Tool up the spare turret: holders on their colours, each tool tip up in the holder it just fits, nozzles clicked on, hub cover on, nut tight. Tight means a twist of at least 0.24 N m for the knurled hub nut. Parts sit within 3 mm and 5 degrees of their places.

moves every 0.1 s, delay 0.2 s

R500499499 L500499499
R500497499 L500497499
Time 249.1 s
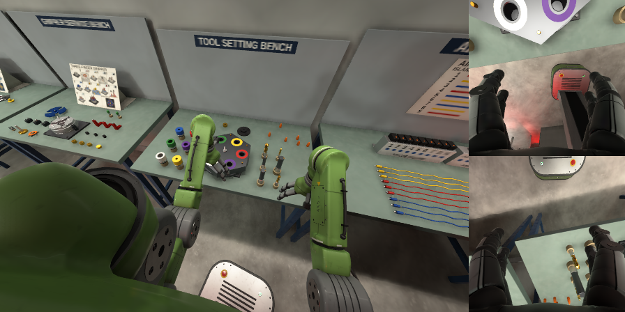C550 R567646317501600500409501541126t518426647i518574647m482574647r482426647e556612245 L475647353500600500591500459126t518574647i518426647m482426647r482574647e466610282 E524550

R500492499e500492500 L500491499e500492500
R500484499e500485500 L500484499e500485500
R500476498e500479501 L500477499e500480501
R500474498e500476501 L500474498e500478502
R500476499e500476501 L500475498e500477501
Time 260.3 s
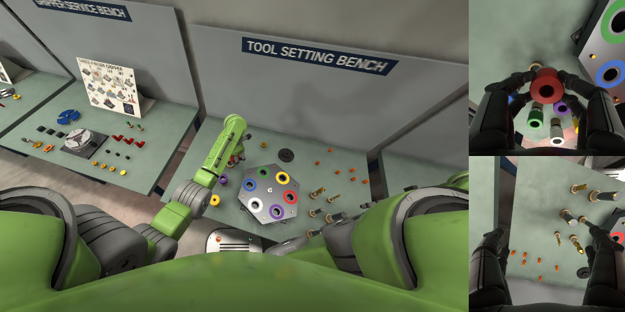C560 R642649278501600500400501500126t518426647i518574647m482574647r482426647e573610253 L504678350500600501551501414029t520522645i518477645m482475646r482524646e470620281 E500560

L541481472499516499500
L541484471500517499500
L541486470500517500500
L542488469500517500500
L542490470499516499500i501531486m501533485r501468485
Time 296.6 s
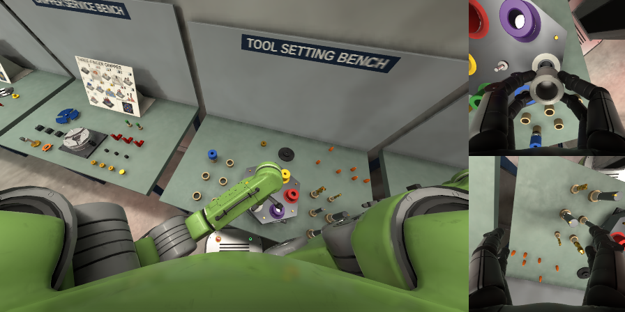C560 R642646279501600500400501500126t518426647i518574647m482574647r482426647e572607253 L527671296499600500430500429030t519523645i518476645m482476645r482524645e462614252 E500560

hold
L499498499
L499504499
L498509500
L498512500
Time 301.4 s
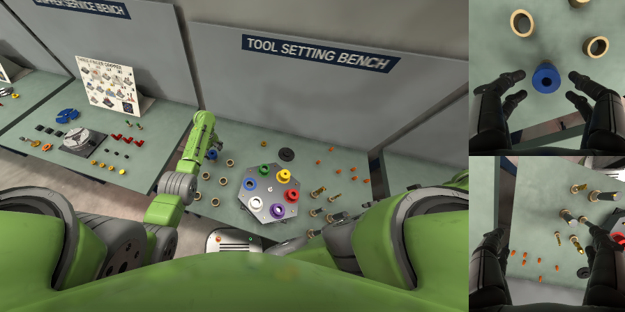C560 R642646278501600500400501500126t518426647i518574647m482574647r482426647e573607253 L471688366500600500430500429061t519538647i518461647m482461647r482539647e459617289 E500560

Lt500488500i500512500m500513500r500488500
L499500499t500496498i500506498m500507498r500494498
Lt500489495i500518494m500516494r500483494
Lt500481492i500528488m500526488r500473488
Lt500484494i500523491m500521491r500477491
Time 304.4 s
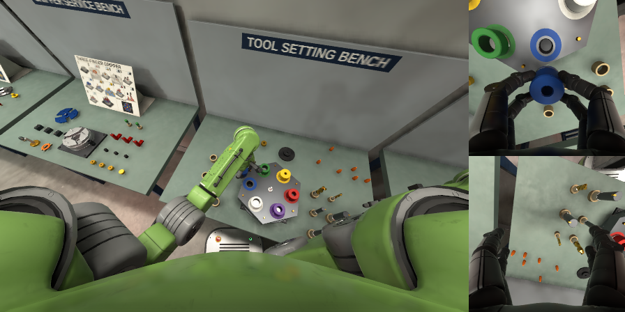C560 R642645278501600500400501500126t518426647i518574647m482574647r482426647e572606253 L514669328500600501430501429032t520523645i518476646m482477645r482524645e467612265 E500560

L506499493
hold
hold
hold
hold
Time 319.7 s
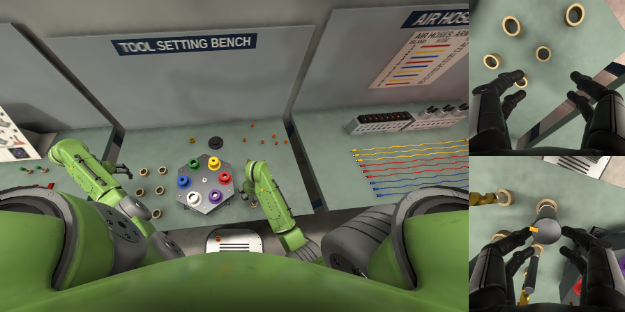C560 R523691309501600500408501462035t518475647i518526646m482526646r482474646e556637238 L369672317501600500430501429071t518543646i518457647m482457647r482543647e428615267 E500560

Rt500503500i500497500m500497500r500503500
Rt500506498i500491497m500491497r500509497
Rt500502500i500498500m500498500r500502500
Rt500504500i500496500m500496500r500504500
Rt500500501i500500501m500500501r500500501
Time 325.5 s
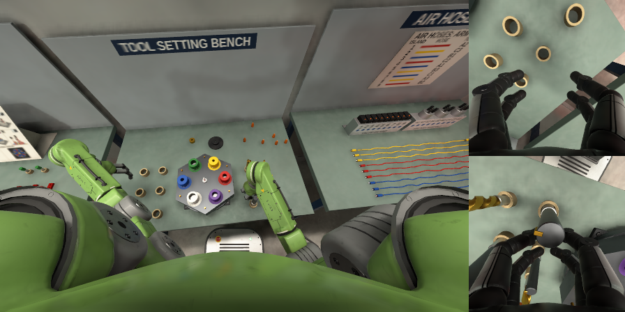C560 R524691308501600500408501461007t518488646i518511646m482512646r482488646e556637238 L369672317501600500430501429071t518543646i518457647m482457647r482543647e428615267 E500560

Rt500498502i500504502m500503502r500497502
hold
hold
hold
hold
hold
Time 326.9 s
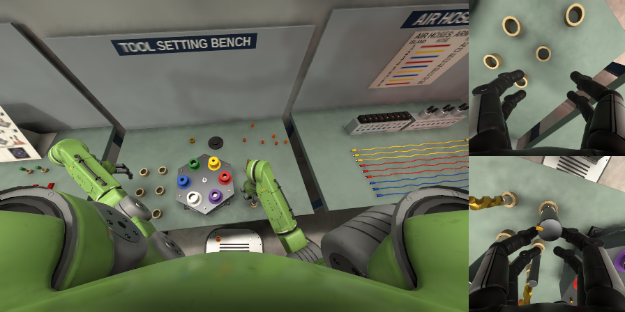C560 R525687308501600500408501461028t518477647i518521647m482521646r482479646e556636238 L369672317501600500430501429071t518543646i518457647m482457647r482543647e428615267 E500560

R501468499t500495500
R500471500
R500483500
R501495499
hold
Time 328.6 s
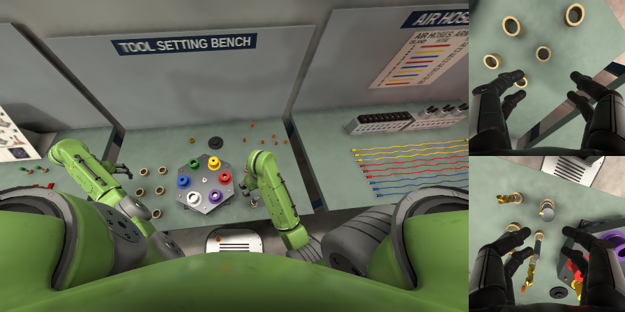C560 R524674308500600500408500461047t518468646i518532646m482532647r482468647e555632240 L369671317501600500430501429071t518543646i518457647m482457647r482543647e428616267 E500560

R502529499
R502523499
R502513499
hold
hold
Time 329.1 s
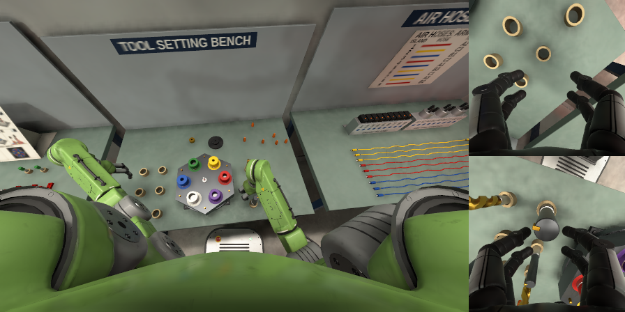C560 R524689308501600500408500461047t518468646i518532646m482532647r482468647e556636238 L369671317501600500430501429071t518543646i518457647m482457647r482543647e428615267 E500560

hold
R500501500t500502500i500498500m500497500r500503500
R500502501t500508500i500492500m500491500r500509500
R500502500t500511500i500489500m500488500r500512500
Rt500511500i500489500m500488500r500512500
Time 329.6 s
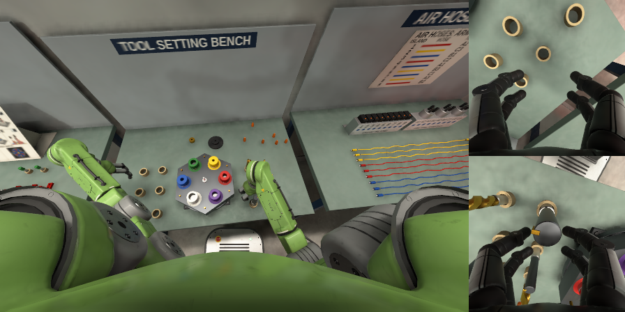C560 R524689308500600500408500462047t518469646i518532646m482532647r482468647e556636238 L369671317501600500430501429071t518543646i518457647m482457647r482543647e428615267 E500560

Rt500511500i500489500m500487499r500513499
Rt500511500i500489500m500489499r500511499
Rt500504500i500490500m500495500r500505500
Rt500505500i500495500m500496500r500504500
Rt500502499i500498499m500498499r500502499
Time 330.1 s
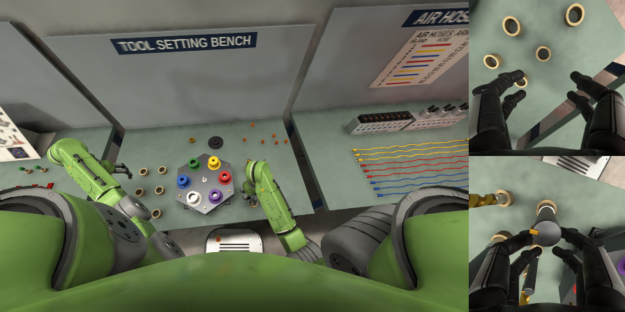C560 R524690308500600500408500461012t518487646i518515646m482513646r482487646e556636238 L369671317501600500430501429071t518543646i518457647m482457647r482543647e428615267 E500560

Rt500509497i500490495m500488495r500512495
Rt500501499i500497499m500497499r500503499
Rt500507497i500489496m500489496r500511496
Rt500497502i500503503m500503503r500497503
Rt500502500i500497499m500496499r500504499
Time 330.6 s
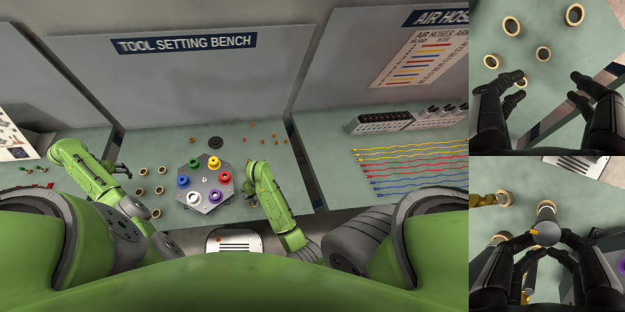C560 R524690308500600500408500461000t518492645i518507644m482507645r482493645e556636238 L369671317501600500430501429071t518543646i518457647m482457647r482543647e428615267 E500560

Rt500497502i500504502m500504502r500496502
hold
Rt500498501m500503501r500497501
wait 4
R501495499t500494500i500506500m500506500r500494500
R500491499t500489500i500512500m500511500r500489500
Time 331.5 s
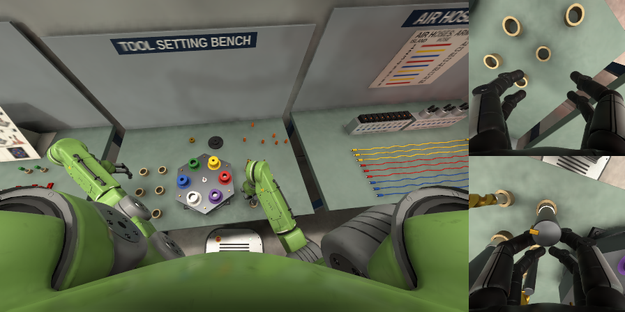C560 R524690308500600500408500461003t518490647i518509646m482510647r482490647e556636238 L369671317501600500430501429071t518543646i518457647m482457647r482543647e428615267 E500560

R500488500t500484500i500516500m500516500r500484500
R500485500t500483500i500518500m500518500r500482500
R501478499t500484500i500517500m500517500r500483500
R501470500
R501468500
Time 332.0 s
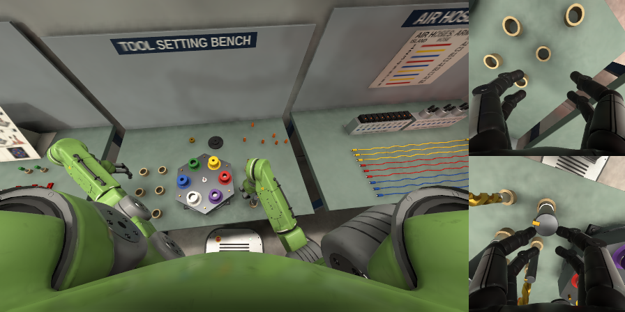C560 R523685308500600500408500461034t518474647i518524646m482524647r482476647e556635239 L369671317501600500430501429071t518543646i518457647m482457647r482543647e428615267 E500560

R501471499
R501482499
hold
hold
hold
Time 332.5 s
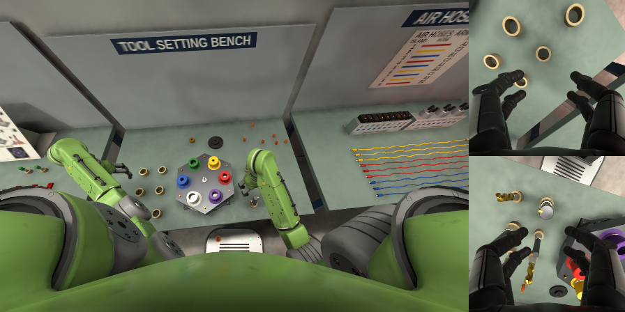C560 R523670309500600500408500461056t518464647i518536646m482536647r482464647e555630241 L369671317501600500430501429071t518543646i518457647m482457647r482543647e428615267 E500560

R502499497t500503500i500498500m500497500r500503500
R504499496t500504499i500495499m500495499r500505499
Rt500512498i500483497m500483497r500517497
Rt500501500i500499500m500499500r500501500
Rt500509498i500489498m500488498r500512498
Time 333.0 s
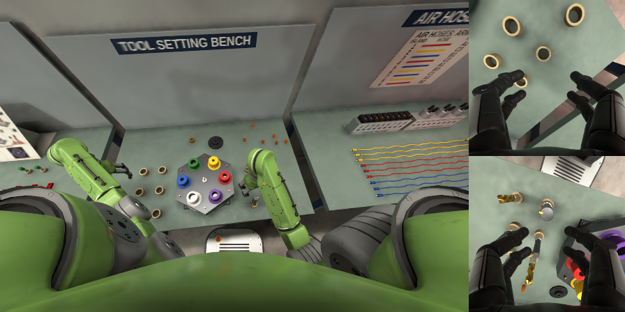C560 R524670308500600500408500462050t518467646i518533646m482532646r482468646e555630240 L369671317501600500430501429071t518543646i518457647m482457647r482543647e428615267 E500560

R501500499t500496501i500506502m500507502r500493502
R501502499
R501510500
R500520501
R500528500m500501500r500499500
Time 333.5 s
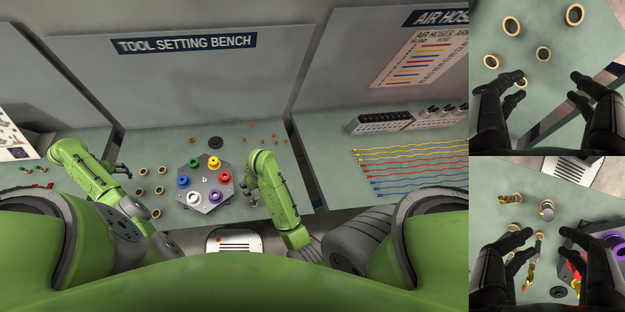C560 R524671308500600500408500461044t518469646i518530646m482530647r482470647e555631240 L369671317501600500430501429071t518543646i518457647m482457647r482543647e428615267 E500560

R501532499i500501500
R501530499
R501524499
R501513498
hold
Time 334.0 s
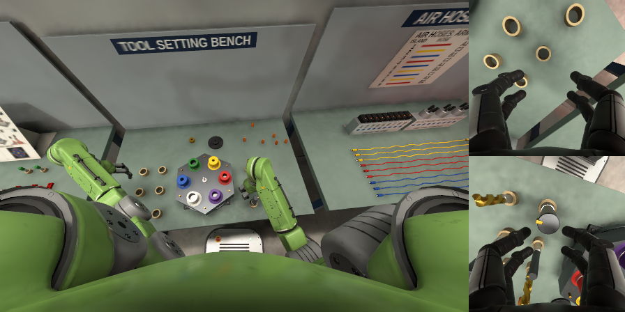C560 R524687308501600500408500461047t518468647i518532647m482532647r482468647e556636239 L369671317501600500430501429071t518543646i518457647m482457647r482543647e428615267 E500560

hold
R500501499t500503500i500497500m500497500r500503500
R500503500t500508500i500491500m500491500r500509500
Rt500512500i500488500m500487500r500513500
Rt500512500i500488500m500487500r500513500
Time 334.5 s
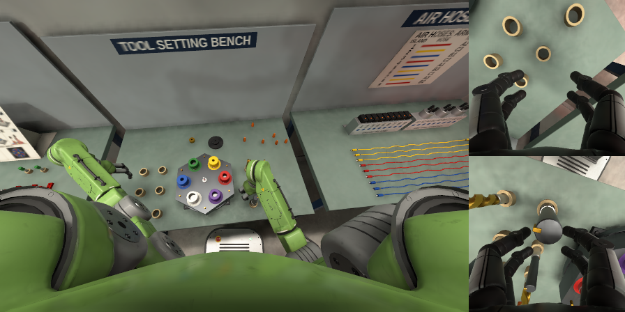C560 R524689308500600500408500461047t518469647i518531647m482531647r482468647e556637238 L369671317501600500430501429071t518543646i518457647m482457647r482543647e428615267 E500560

Rt500512500i500488500m500487500r500513500
Rt500504500i500496499m500497499r500503499
Rt500507497i500490496m500489496r500511496
Rt500502500i500498500m500497500r500503500
Rt500504501i500497501m500497501r500503501
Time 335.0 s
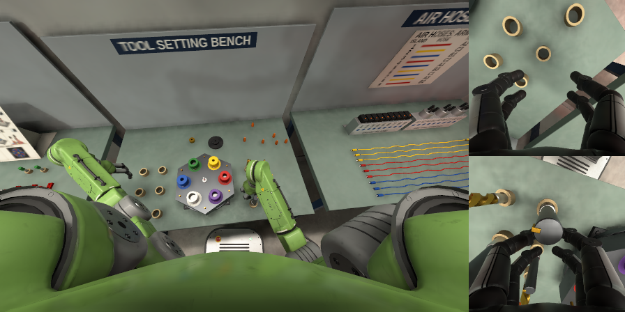C560 R524690309500600500408500461015t518485647i518516646m482515647r482485647e556637238 L369671317501600500430501429071t518543646i518457647m482457647r482543647e428615267 E500560

Ri500499502m500499502r500501502
Rt500501499i500498499m500497499r500503499
Rt500510495i500485494m500484493r500516493
Rt500501500i500498500m500499500r500501500
hold
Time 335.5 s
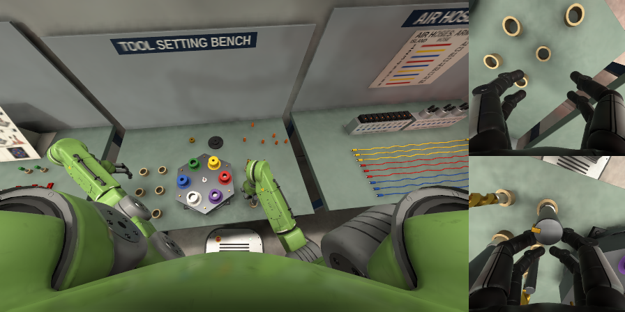C560 R524690309500600500408500461005t518489646i518511646m482510646r482490646e556637238 L369671317501600500430501429071t518543646i518457647m482457647r482543647e428615267 E500560

Rm500504502r500496502
Ri500502501
hold
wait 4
R500497499t500494500i500506500m500505500r500495500
R500493500t500489500i500511500m500511500r500489500
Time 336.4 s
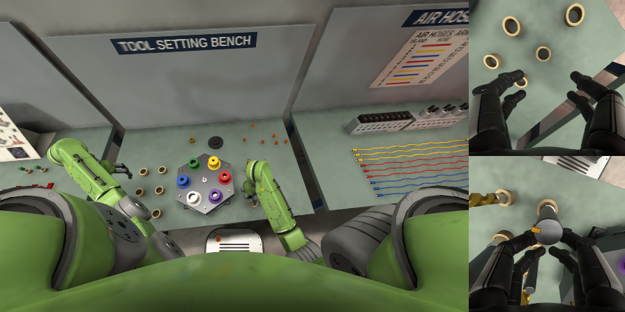C560 R524690309500600500408500461003t518490647i518510646m482510647r482490647e556637238 L369671317501600500430501429071t518543646i518457647m482457647r482543647e428615267 E500560

R500489500t500484500i500516500m500516500r500484500
R500486499t500483500i500518500m500518500r500482500
R500478499t500484500i500517500m500517500r500483500
R500470499i500512500
R500468499
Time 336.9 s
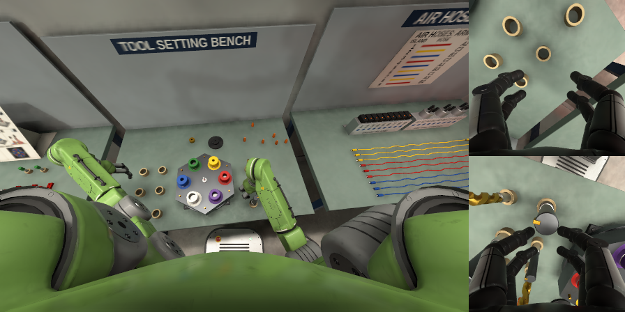C560 R523684309500600500408500462039t518472647i518527647m482527647r482473647e556636239 L369671317501600500430501429071t518543646i518457647m482457647r482543647e428615267 E500560

R501471499
R501483499
R501495499
hold
hold
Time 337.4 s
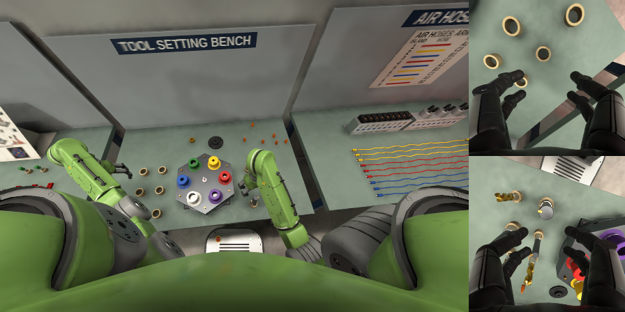C560 R523671309500600500408500461055t518464647i518536646m482535647r482465647e555631241 L369671317501600500430501429071t518543646i518457647m482457647r482543647e428615267 E500560

R502499498t500503500i500497500m500497500r500503500
R503499497t500504499i500495499m500495499r500505499
R503499497t500512498i500483497m500483497r500517497
Rt500502500i500498500m500497500r500503500
Ri500502501m500502501r500498501
hold
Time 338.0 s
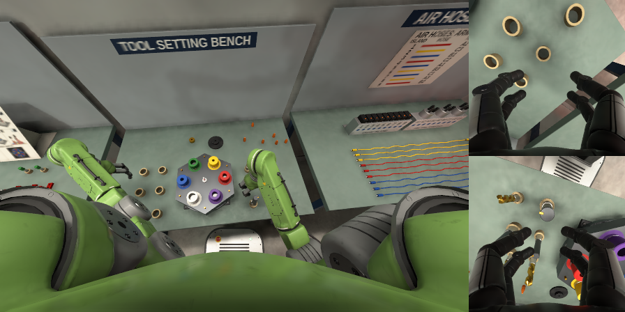C560 R524671308500600500408500461037t518472646i518525645m482525645r482475645e555631240 L369671317501600500430501429071t518543646i518457647m482457647r482543647e428615267 E500560

R501502499
R500511499t500499500m500502500r500498500
R500521499
R501528500
R501531501
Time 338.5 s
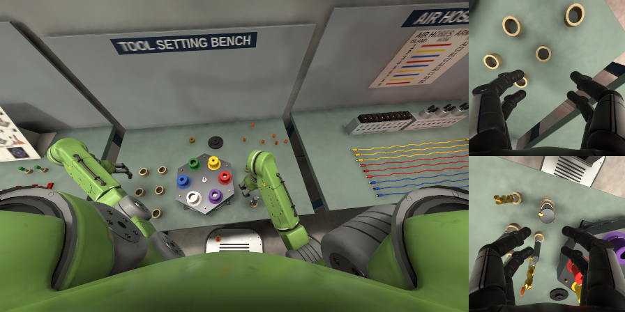C560 R524676308501600500408501461047t518468647i518531646m482532647r482468647e555633240 L369671317501600500430501429071t518543646i518457647m482457647r482543647e428615267 E500560

R501528500
R501522498
R501513498501500500500
hold
hold
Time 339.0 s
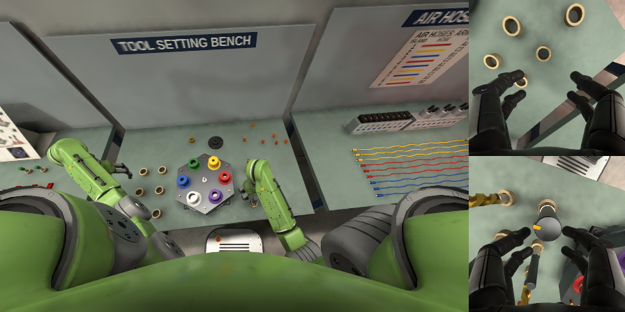C560 R524689308501600500408501462047t518468647i518531646m482532647r482468647e556637238 L369671317501600500430501429071t518543646i518457647m482457647r482543647e428615267 E500560

hold
R501500499t500503500i500497500m500497500r500503500
Rt500508500i500492500m500492500r500508500
Rt500512500i500488500m500488500r500512500
R501500499t500512500i500488500m500488500r500512500
Rt500512500i500488500m500488500r500512500
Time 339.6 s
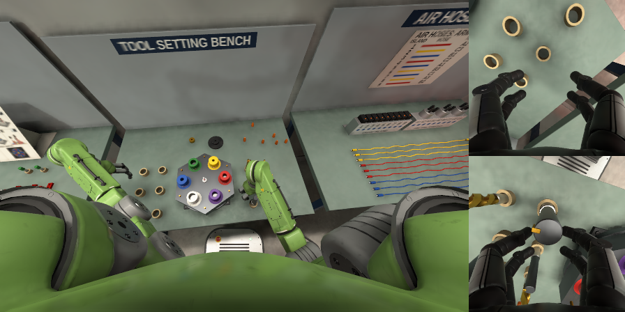C560 R524689308501600500408501461034t518475647i518525647m482526647r482474647e556637238 L369671317501600500430501429071t518543646i518457647m482457647r482543647e428615267 E500560

Rm500491500r500509500
Rt500506498i500491497m500491497r500509497
Rt500502500i500498500m500498500r500502500
Rt500501500i500499500m500498500r500502500
Rt500508497i500489496m500489496r500511496
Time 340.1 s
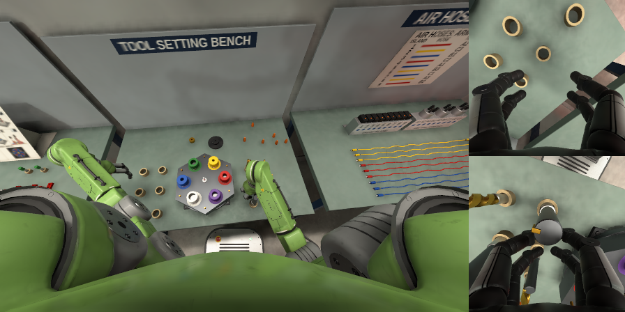C560 R524690308501600500408501461008t518488646i518512645m482512646r482488646e556637238 L369671317501600500430501429071t518543646i518457647m482457647r482543647e428615267 E500560

Rt500501500i500499500m500499500r500501500
Rt500504499i500494498m500494498r500506498
Rt500496502i500505502m500504502r500496502
Rt500501500i500498500m500498500r500502500
Rt500508497i500488495m500488495r500512495
Rt500499501i500502501m500502501r500498501
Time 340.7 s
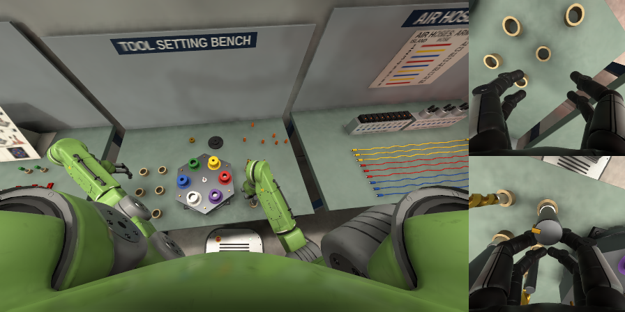C560 R524690308501600500408501461002t518490646i518508645m482508645r482492645e556637238 L369671317501600500430501429071t518543646i518457647m482457647r482543647e428615267 E500560

Rt500498502
Rm500504502r500496502
Ri500502501
hold
hold
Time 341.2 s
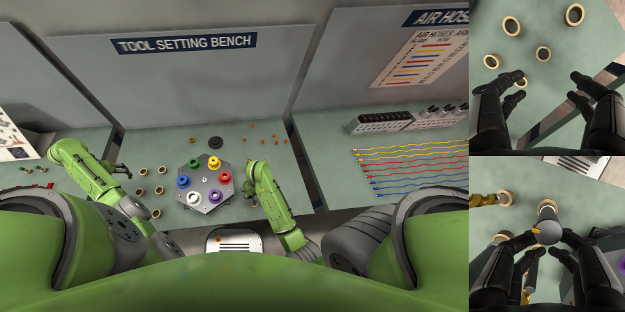C560 R524690308501600500408501461004t518490647i518510646m482510647r482490647e556637238 L369671317501600500430501429071t518543646i518457647m482457647r482543647e428615267 E500560

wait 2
R501496499t500496500i500503501m500503500r500497500
R501492498t500491500i500509501m500509500r500491500
R501489499t500486500i500514501m500514500r500486500
R500486499t500483500i500518500m500517500r500483500
R501478499t500482500i500519500m500519500r500481500
R502470499
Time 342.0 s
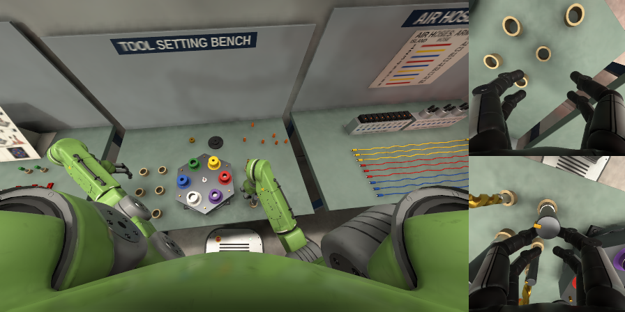C560 R524685308501600501408501462030t518476647i518522647m482522647r482478647e556636239 L369671317501600500430501429071t518543646i518457647m482457647r482543647e428615267 E500560

R501467499
R500470499
R500482499
hold
hold
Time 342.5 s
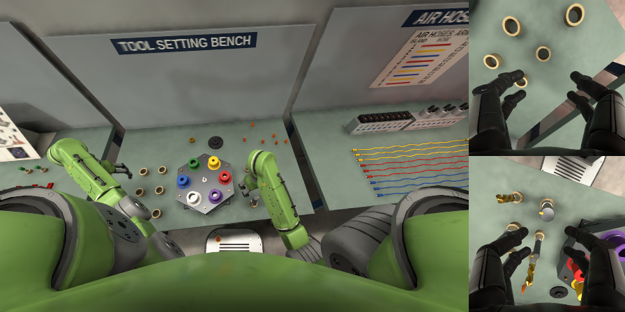C560 R524670308500600501408501461055t518464647i518536647m482536647r482464647e555631241 L369671317501600500430501429071t518543646i518457647m482457647r482543647e428615267 E500560

R501500499
Rt500504500i500497500m500497500r500503500
Rt500504499i500494499m500495499r500505499
Rt500513497i500482496m500483497r500517497
Rt500503500i500497500m500497500r500503500
Rt500498501i500503501m500502501r500498501
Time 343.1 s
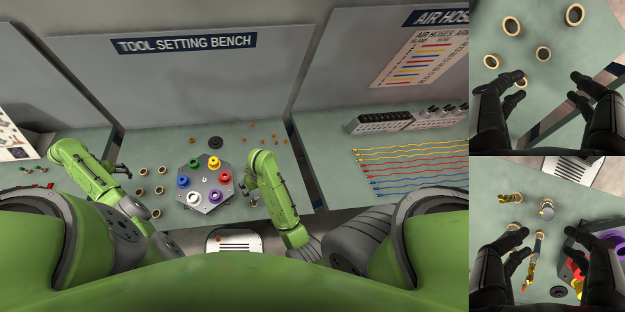C560 R524670308501600500408501461048t518468647i518532647m482533646r482467646e555631241 L369671317501600500430501429071t518543646i518457647m482457647r482543647e428615267 E500560

hold
Rt500497500
hold
hold
R501511498
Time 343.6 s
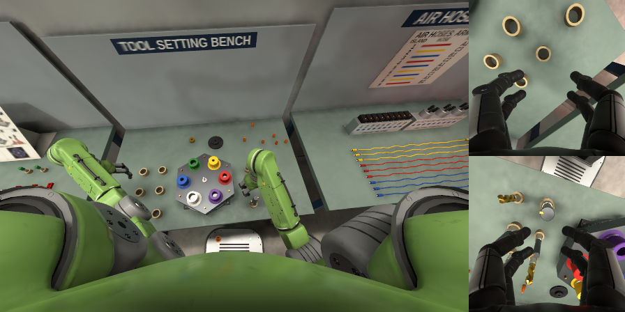C560 R524670308501600500408501461048t518468647i518532647m482532647r482468647e555631241 L369671317501600500430501429071t518543646i518457647m482457647r482543647e428615267 E500560

R502523498e502507495
R501530499
R501531500
R501528500
R501523499
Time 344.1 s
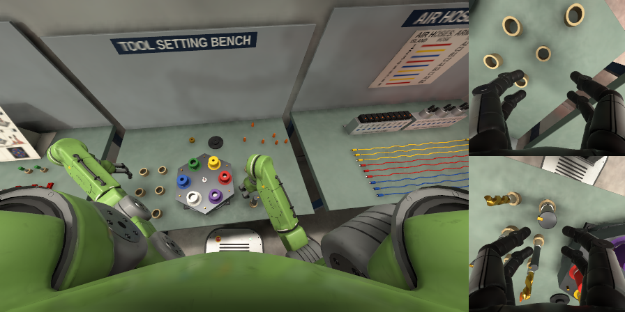C560 R524681308501600500408501461048t518468647i518532647m482532647r482468647e555634239 L369671317501600500430501429071t518543646i518457647m482457647r482543647e428615267 E500560

R501513498
hold
hold
hold
R501501499t500503500i500497500m500497500r500503500
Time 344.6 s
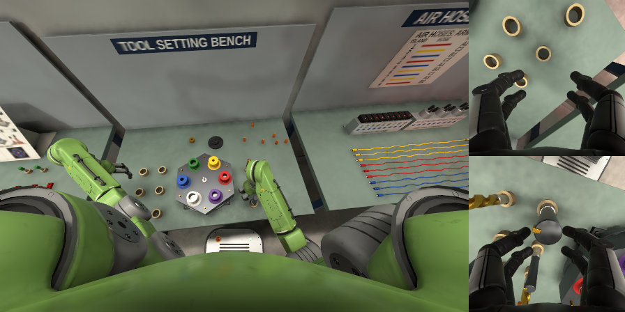C560 R524689308501600500408501461048t518468647i518532647m482532647r482468647e556637238 L369671317501600500430501429071t518543646i518457647m482457647r482543647e428615267 E500560

Rt500508500i500491500m500491500r500509500
R501501500t500512500i500487500m500488500r500512500
Rt500512500i500487500m500488500r500512500
Rt500512500i500487500m500488500r500512500
Rt500506500i500494500m500494500r500506500
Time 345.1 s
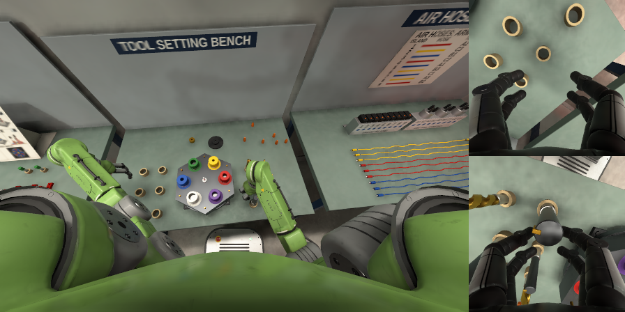C560 R524689308501600500408501461030t518477647i518523647m482523647r482477647e556637238 L369671317501600500430501429071t518543646i518457647m482457647r482543647e428615267 E500560

Rt500506498i500490497m500490497r500510497
Rt500502500i500497500m500497500r500503500
Rt500502500i500496499m500497499r500503499
Rt500508497i500488495m500488495r500512495
Rt500501500i500499500m500499500r500501500
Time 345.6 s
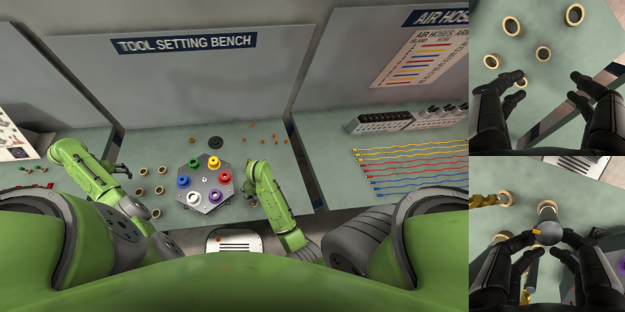C560 R524689308501600500408501461008t518487646i518511646m482512646r482488646e556637238 L369671317501600500430501429071t518543646i518457647m482457647r482543647e428615267 E500560

Rt500504499i500495498m500495499r500505499
Rt500498502i500505503m500504503r500496503
Rt500503499i500495498m500495498r500505498
Rt500510495i500485493m500484493r500516493
Rt500499501i500503501m500502501r500498501
hold
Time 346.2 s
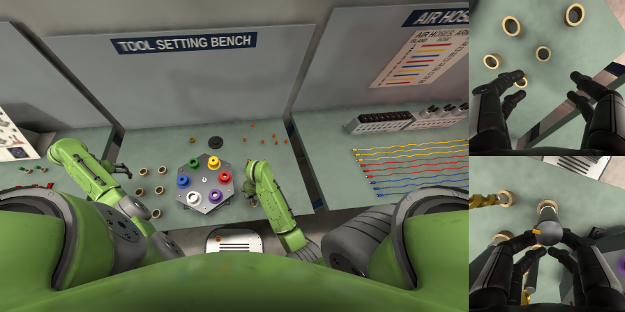C560 R524689308501600500408501461000t518491645i518506645m482507645r482493645e556637238 L369671317501600500430501429071t518543646i518457647m482457647r482543647e428615267 E500560

hold
hold
hold
hold
R501496499t500495500i500506500m500506500r500494500
R501492498t500489500i500511500m500512500r500488500
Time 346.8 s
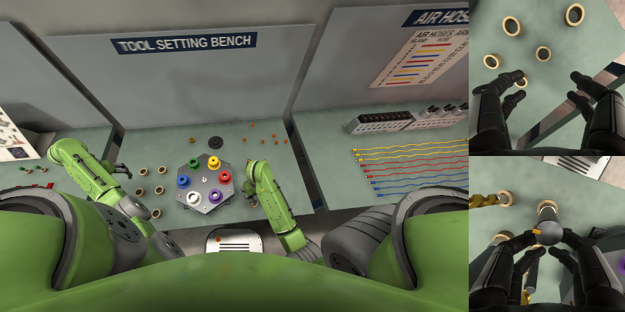C560 R524689308501600500408501461004t518490647i518510646m482510646r482490646e556637238 L369671317501600500430501429071t518543646i518457647m482457647r482543647e428615267 E500560

R501489498t500484500i500516500m500516500r500484500
R501487498t500482500i500518500m500518500r500482500
R501478499t500484500i500517500m500517500r500483500
R501469499
R501467499
